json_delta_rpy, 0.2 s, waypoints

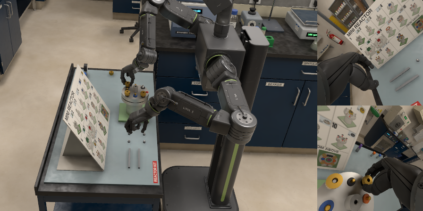R 453 -37 170, -1 0 -100, 82 -57 -1, 18, tips 12 21 104, 20 52 106, 5 52 105, -8 36 47, -18 35 43. L 408 372 207, 0 0 -100, -100 0 0, 33, tips 12 -17 104, 20 -62 106, 5 -62 105, -8 -34 55, -18 -33 50. Base. Camera 451 1534 1146, -8 -82 -57, -100 4 8

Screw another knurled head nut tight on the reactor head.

{"right": {"position": {"x": -1.1, "y": 1.7, "z": 0.6}, "rotation": {"roll": -0.5, "pitch": -0.5, "yaw": -29.0}, "grip": 0.05, "thumb": {"thumb_x": 2.0, "thumb_y": 8.0, "thumb_z": -1.0}, "index": {"index_x": -1.0, "index_y": -5.0, "index_z": -1.0}, "middle": {"middle_x": 0.0, "middle_y": -4.0, "middle_z": -1.0}, "ring": {"ring_x": -0.1, "ring_y": -0.6, "ring_z": 0.6}, "little": {"little_x": 0.5, "little_y": -0.8, "little_z": 0.7}}, "left": {"position": {"x": 0.1, "y": 0.4, "z": -0.3}, "rotation": {"roll": -0.1, "pitch": 0.0, "yaw": 0.0}, "thumb": {"thumb_x": 0.1, "thumb_y": 0.4, "thumb_z": 0.0}, "index": {"index_x": 0.0, "index_y": -0.1, "index_z": 0.0}, "middle": {"middle_x": 0.0, "middle_y": -0.1, "middle_z": 0.0}, "little": {"little_x": 0.2, "little_y": 0.1, "little_z": 0.0}}, "base": {"forward": 0.1, "left": 0.0, "turn_left": 0.0}}
